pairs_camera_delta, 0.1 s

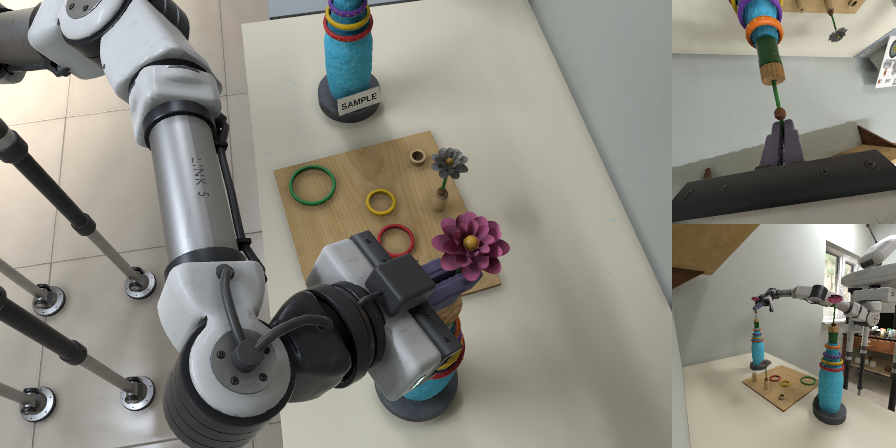R 104 42 468, 75 -23 62, -56 -72 41, 4. Camera 817, -3 -48 -88

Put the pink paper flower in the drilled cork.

position x=+0 y=+2 z=+4 grip=+1
